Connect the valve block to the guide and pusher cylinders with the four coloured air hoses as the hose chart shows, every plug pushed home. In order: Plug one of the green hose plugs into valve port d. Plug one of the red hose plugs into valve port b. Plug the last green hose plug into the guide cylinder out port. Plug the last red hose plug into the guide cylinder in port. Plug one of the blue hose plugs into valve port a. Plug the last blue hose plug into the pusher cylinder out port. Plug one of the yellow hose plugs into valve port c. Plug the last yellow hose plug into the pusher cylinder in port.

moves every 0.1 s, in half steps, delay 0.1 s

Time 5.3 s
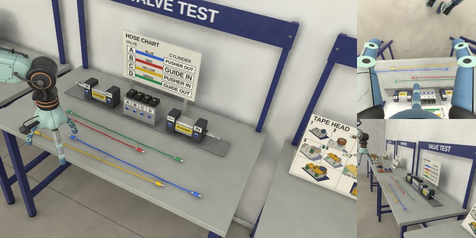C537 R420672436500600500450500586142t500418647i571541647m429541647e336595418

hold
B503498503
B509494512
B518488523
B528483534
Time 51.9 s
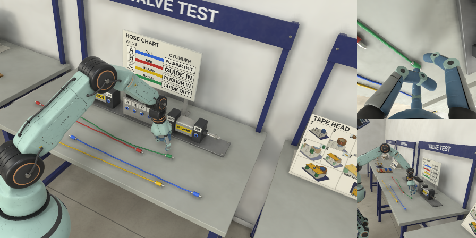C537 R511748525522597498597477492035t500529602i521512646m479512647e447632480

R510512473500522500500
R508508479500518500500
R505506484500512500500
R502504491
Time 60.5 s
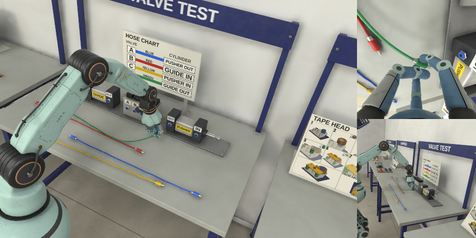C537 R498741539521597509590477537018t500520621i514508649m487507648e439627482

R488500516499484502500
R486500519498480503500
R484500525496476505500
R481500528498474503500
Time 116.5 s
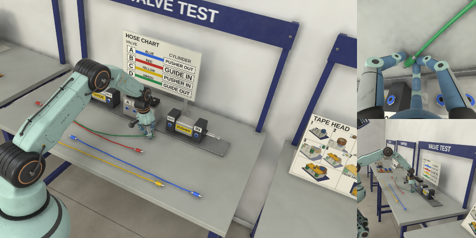C537 R489754556518598507472498596017t500468646i508504647m493504647e438641494

Rt500510503i496498498m504498497
hold
Rt500512501
Rt500516497i497499498
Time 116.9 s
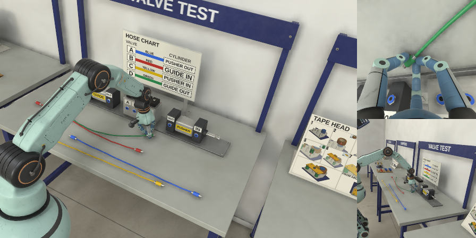C537 R489754556518598507472498596010t500475649i507503646m494503646e438641494

R500502500t500519496
Rt500520494i495496496
Rt500522491i492492493m505494495
Rt500526486i490487491m507488493
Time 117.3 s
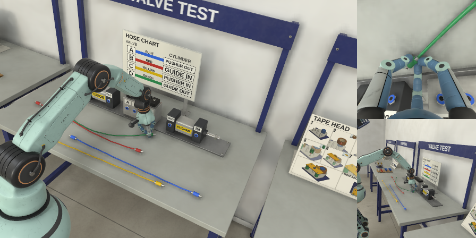C537 R489754556518598507472498596009t500484650i507508646m493508646e438641494

Rt500527485i490483490m509484491
Rt500527484i491481490m509481490
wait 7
R500500500
R500498500
R500496500
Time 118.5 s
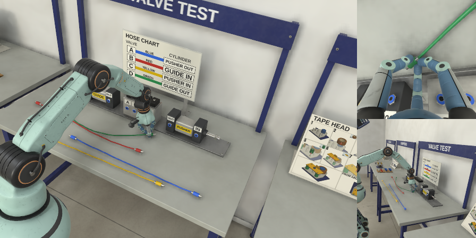C537 R489754556518598507472498596008t500484649i506507646m493508646e438641494

R500492500
R500492500
R500494500
R500496500
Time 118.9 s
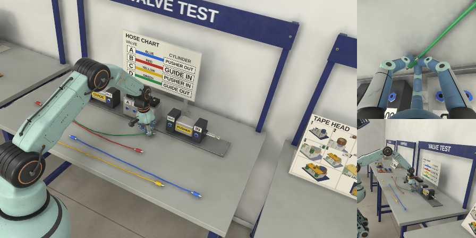C537 R489753556518598507472498596008t500484649i506507646m493508646e438640494

R500496500
hold
hold
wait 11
R497494500500496500500
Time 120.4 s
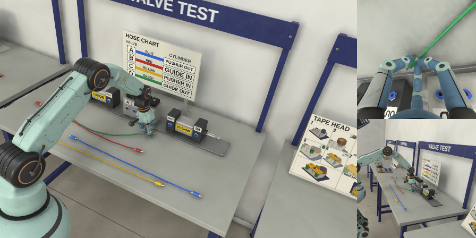C537 R489752556518598507472498596008t500484649i506507646m493508646e438640493

R496488499500490500500
R491480498500486500500
R488474499500482500500
R488474499500480500500
